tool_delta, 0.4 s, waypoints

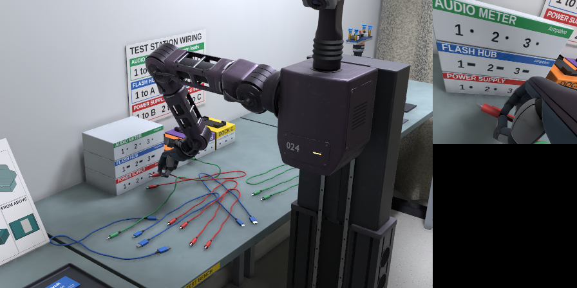R -171 736 1579, -41 89 -20, -44 0 90, 0, tips 15 30 91, 16 44 92, 5 38 53, -8 35 48, -18 35 43. Base. Camera 1642, 0 37 93, 100 -1 0

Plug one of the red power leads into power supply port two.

R499498498492499520500t501506497i501495497m500500500r500499500l500500500 B500500500
